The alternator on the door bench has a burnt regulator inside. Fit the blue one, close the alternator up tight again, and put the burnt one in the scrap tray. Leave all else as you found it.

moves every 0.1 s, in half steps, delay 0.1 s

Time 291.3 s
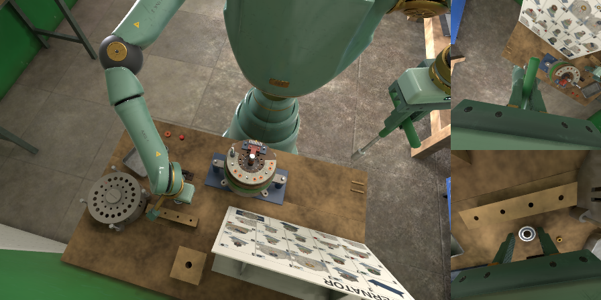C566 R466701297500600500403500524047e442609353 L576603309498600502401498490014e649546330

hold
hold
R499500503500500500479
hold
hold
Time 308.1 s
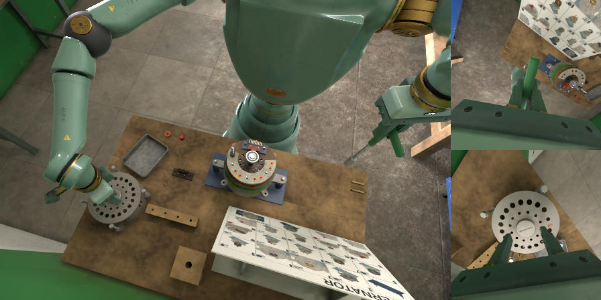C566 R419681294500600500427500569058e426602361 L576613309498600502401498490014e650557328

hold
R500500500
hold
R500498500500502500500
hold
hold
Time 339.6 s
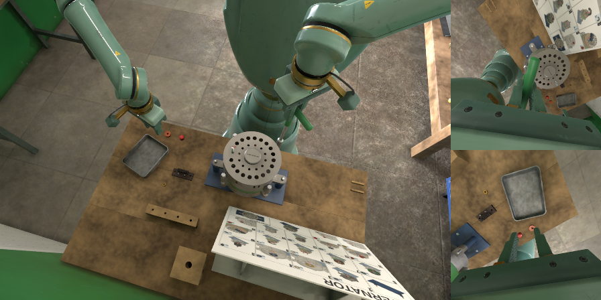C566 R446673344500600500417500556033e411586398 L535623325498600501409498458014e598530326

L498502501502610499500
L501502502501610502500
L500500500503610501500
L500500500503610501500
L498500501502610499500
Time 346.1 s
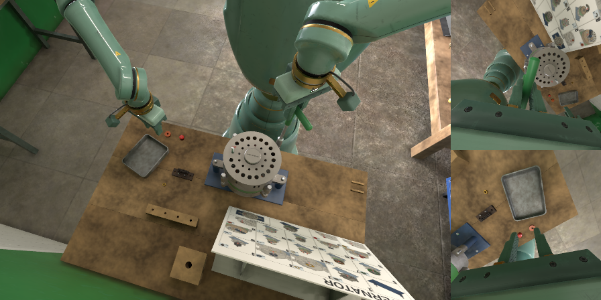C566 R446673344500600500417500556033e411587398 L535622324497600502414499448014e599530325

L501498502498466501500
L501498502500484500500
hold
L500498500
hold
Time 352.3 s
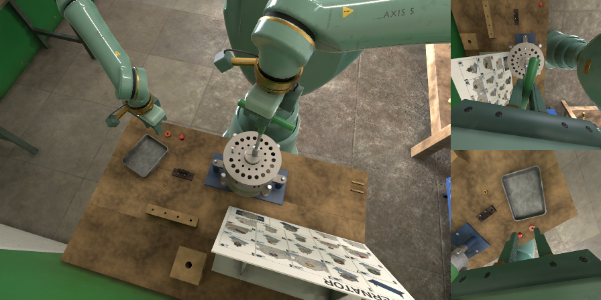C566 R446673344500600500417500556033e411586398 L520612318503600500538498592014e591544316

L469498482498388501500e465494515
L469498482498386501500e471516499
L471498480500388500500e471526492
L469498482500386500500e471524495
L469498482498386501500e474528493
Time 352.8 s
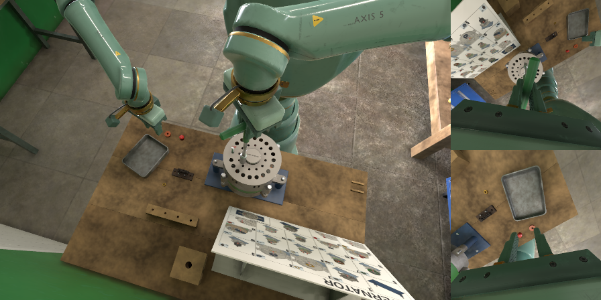C566 R446673344500600500417500556033e411587398 L509611312502600503441499581014e582543319

L470498483498388501500e474530493
L471498480499388503500e472530494
L472498482498394501500e471532495
L474498486498404501500e477534493
L482498490500428500500e482524497
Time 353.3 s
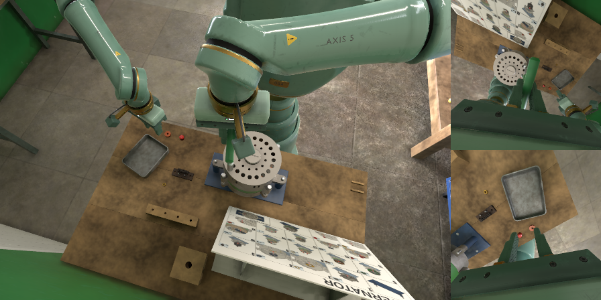C566 R446673344500600500417500556033e411587398 L499611304499600502400499495014e574551317

L489500493501454502500e488512500
L493500497498480501500
L498498501498494501500
hold
hold
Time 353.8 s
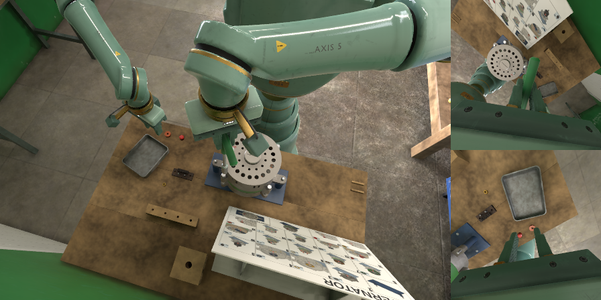C566 R446673344500600500417500556033e411587398 L497611302498600501406498467014e571554317

hold
L500506500502488499500
L498514504502476499500
L496522505500472500500
L499524506498472501500
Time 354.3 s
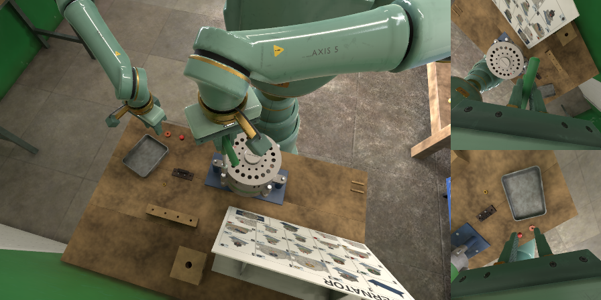C566 R446673344500600500417500556033e411587398 L497614302498600502410499457014e570555317

L500526504500476500500
L502524503500484500500
L499520503500492500500
L501512502
hold
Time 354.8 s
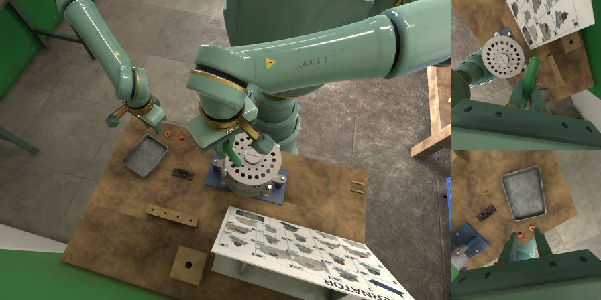C566 R446673344500600500417500556033e411587398 L497620302498600501418499443014e570556317

hold
hold
L500500500
L500504500
L500508500
L500510500
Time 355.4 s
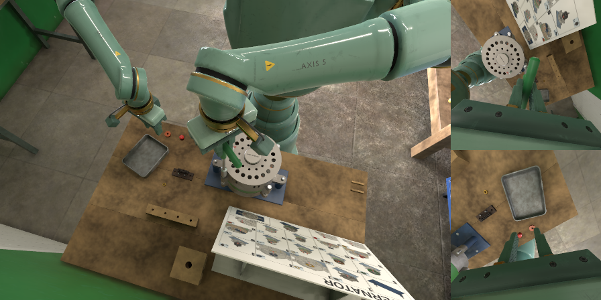C566 R446673344500600500417500556033e411587398 L497621302498600501418499443014e570557317

L502508499500524500500
L503504501500566500500
L503500501500598500500
L503498501500608500500
L500498500500610500500
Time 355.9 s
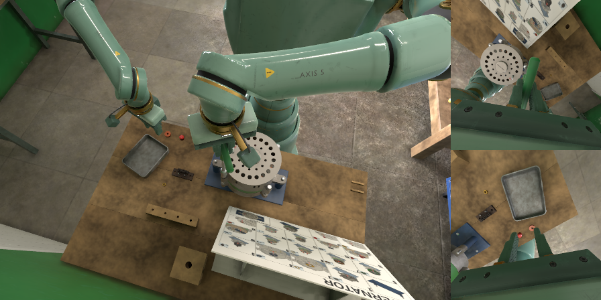C566 R446673344500600500417500556033e411587398 L496623303498600502402498481014e571561315

L500500500499610498500
L501500502499608498500
L501500502500610500500
L501500502500610500500
L501500502500610500500
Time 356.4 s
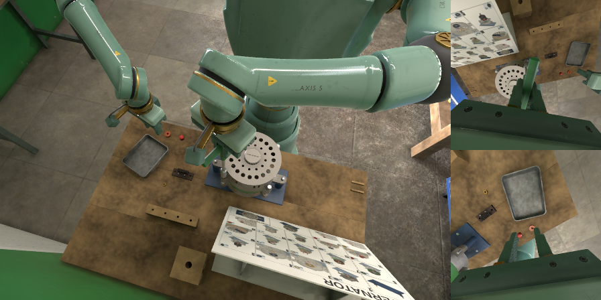C566 R446673344500600500417500556033e411587398 L497623306501600503430498572014e572571311

L501500502500610500500
L500500500499610498500
L500500500500610500500
L501500502500610500500
L501500502500608500500
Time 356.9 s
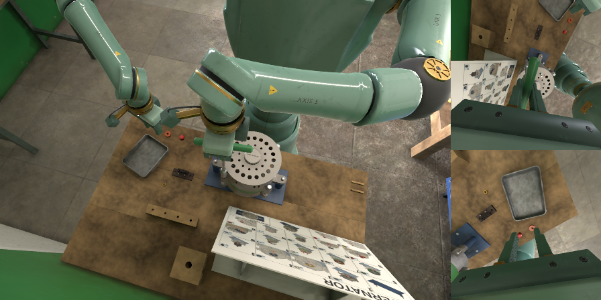C566 R446673344500600500417500556033e411587398 L500623307503600502523498597014e571580311

L501500502498610501500
L501500502500610500500e492540505
L501500502500612500500
L500500500500610500500
L501500502500610500500e498512504
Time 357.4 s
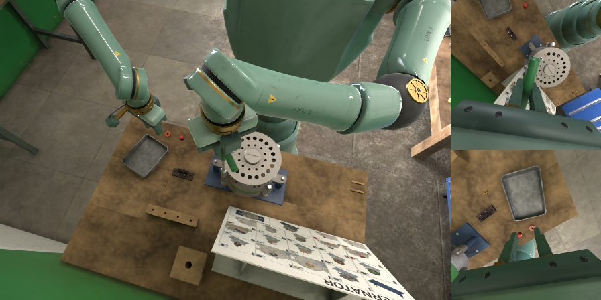C566 R446673344500600500417500556033e411587398 L503623305503600499594498534014e569589312

L501498502498610501500e503504501
L501498502501610502500e502500499
L501498502500610500500e500498500
L501498502500610500500e502494499
L501498502501610502500e502498499
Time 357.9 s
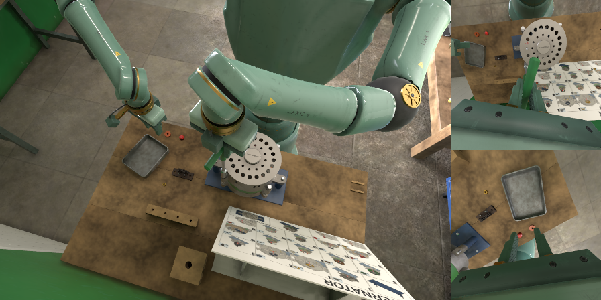C566 R446673344500600500417500556033e411587398 L502623302500600497579498439014e568591312

L501498502501610502500e502498499
L501498502500612500500e500500500
L501498502500610500500e497498499
L500498500502610499500
L500496500502610499500
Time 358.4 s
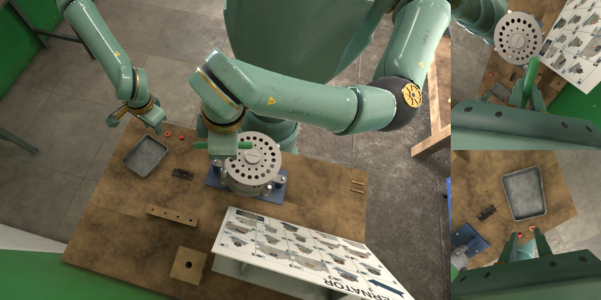C566 R446673344500600500417500556033e411587398 L500623300497600498493498400014e569591312

L500494500502586499500
L501490502501544502500
L501488502
L501488502500484500500
L501494502500440500500
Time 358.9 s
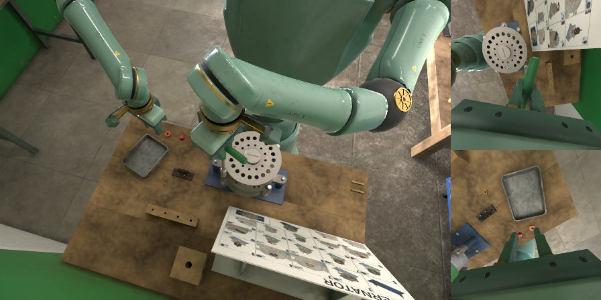C566 R446673344500600500417500556033e411587398 L498622301497600500438498422014e567593313

L501496502500404500500
L501496502500388500500
L501496502500388500500
L501498502500388500500
L501498502500388500500e510474496
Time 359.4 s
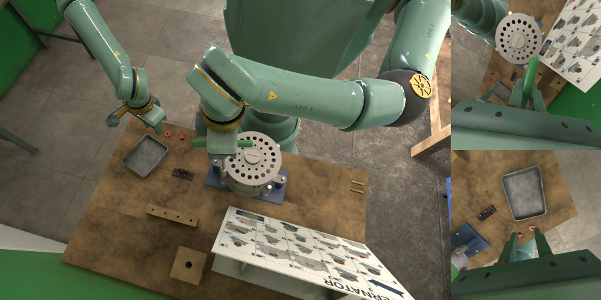C566 R446673344500600500417500556033e411587398 L500621300498600498512499401014e569585311

L502496499500386500500
L500496500500386500500
L500496500500388500500
L499498503500386500500
L501498502500386500500
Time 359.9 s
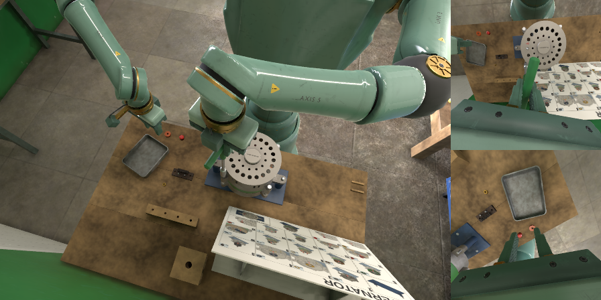C566 R446673344500600500417500556033e411587398 L503621302501600498591499459014e571577311

L501496502499388498500
L500496500499386498500
L500498500500386500500
L500498500500386500500
L503498501500386500500
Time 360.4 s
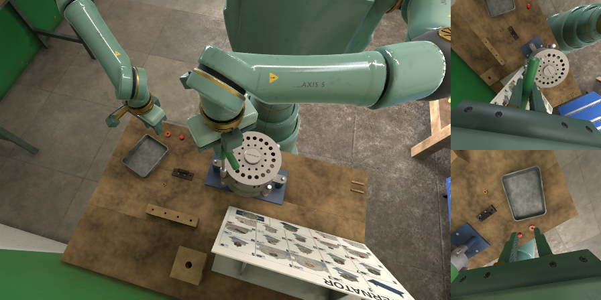C566 R446673344500600500417500556033e411587398 L502621306503600499582498557014e572567312

L501498502500386500500
L501498502500388500500
L501496502500388500500
L502496499500388500500e494474513
L502498499500386500500e499490506
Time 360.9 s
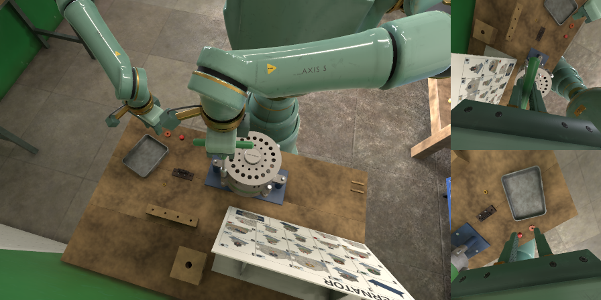C566 R446673344500600500417500556033e411587398 L499621307502600502493498600014e571558316

L500498500500388500500e500502500
L500498500500388500500e500502500
L500498500500392500500e500502500
L501498502500406500500e499504498
L501498502500424500500
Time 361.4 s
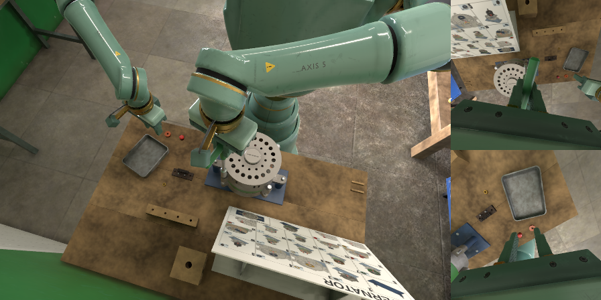C566 R446673344500600500417500556033e411587398 L497621305500600503412498547014e570557316

L503498501500444500500e502500499
L501496502500462500500
L501498502500482500500
Le502502499
hold
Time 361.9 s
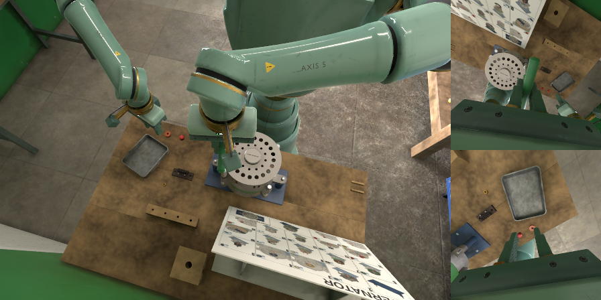C566 R446673344500600500417500556033e411587398 L496621304499600503400499503014e570557316

hold
hold
L501500502
L501502502
L501504502
L500508500
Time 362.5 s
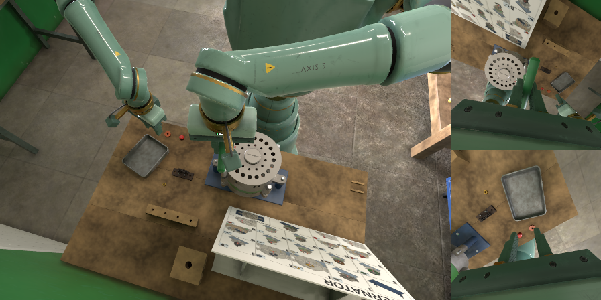C566 R446673344500600500417500556033e411587398 L496621304499600503400499503014e570558316

L500508500500516500500
L501504502500558500500
L501500502500596500500
L500500500500612500500
L500500500500612500500
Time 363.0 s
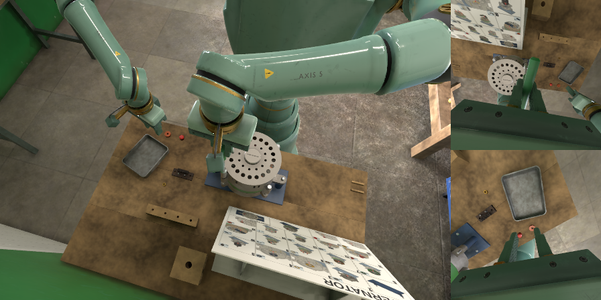C566 R446673344500600500417500556033e411587398 L496623305500600503408499540014e571562314

L500498500500612500500
L501498502500614500500
L501498502500614500500
L499498503500614500500
L499498503500614500500
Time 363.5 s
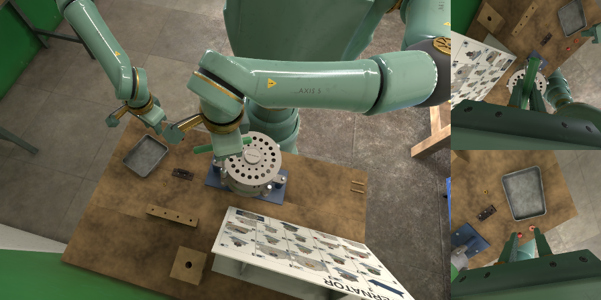C566 R446673344500600500417500556033e411587398 L499623307503600502486498599014e571572311

L499498503500614500500
L501500502501614502500
L501500502501614502500
L501500502501614502500
L499498503500614500500
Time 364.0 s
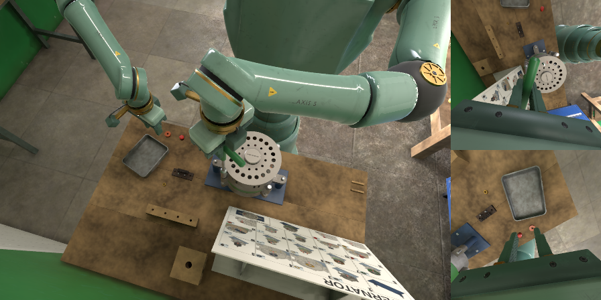C566 R446673344500600500417500556033e411587398 L502623306503600499578498563014e571582311

L499498503500614500500
L501500502501614502500
L501500502501614502500
L501500502501612502500e497518502
L501500502501614502500e502504499
